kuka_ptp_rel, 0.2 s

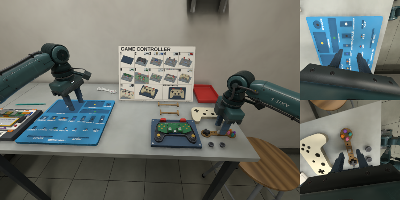R joints 75 52 -75 93 -99 94 -49, 495 -289 42, 0 0 -100, -100 4 0, 37. L joints 82 42 -68 70 79 -103 -80, 564 311 110, 0 0 -100, -96 27 0, 44. Torso joints 255. Base. Head 0 36. Camera 117 0 449, 81 0 -58, 0 -100 0

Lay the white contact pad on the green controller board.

R: PTP_REL {A1 0.89, A2 -1.63, A3 0.26, A4 0.42, A5 0.29, A6 1.26, A7 2.00}
R: GRIP(38.0)
L: PTP_REL {A1 -0.51, A2 1.22, A3 0.29, A4 -1.50, A5 -0.42, A6 0.53, A7 -0.09}
